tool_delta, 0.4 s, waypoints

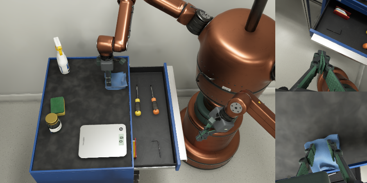R -126 1244 979, 0 100 0, -6 0 100, 40. L 315 1205 616, -42 90 -10, -23 0 97, 0. Camera 1369, 2 81 59, 100 -2 0

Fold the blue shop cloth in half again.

R506500502500500500500 L501500500500500500501
